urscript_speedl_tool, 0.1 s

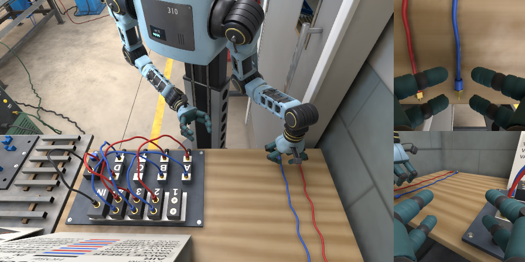R -24 650 544, 49 1 -87, -87 -1 -49, 61, tips 19 -38 131, 19 39 131, -19 38 131, -19 -38 131. L 267 702 439, -1 100 -2, -100 -1 4, 22, tips 19 19 109, 19 -19 109, -19 -20 109, -19 19 109. Base. Camera 1591, -4 77 64, 100 6 0

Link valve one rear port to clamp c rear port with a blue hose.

speedl(in_tool([0.000, 0.000, 0.000, 0.00, 0.00, 0.00]), a=5) # right
rq_move(117) # right
set_thumb([0.000, 0.000, 0.000]) # right
set_index([0.000, 0.000, 0.000]) # right
set_middle([0.000, 0.000, 0.000]) # right
set_ring([0.000, 0.000, 0.000]) # right
speedl(in_tool([-0.004, -0.001, 0.001, 0.00, -0.07, 0.00]), a=5) # left
rq_move(205) # left
set_thumb([0.000, 0.000, 0.000]) # left
set_index([0.000, 0.000, 0.000]) # left
set_middle([0.000, 0.000, 0.000]) # left
set_ring([0.000, 0.000, 0.000]) # left
set_base([0.000, 0.000, 0.00])
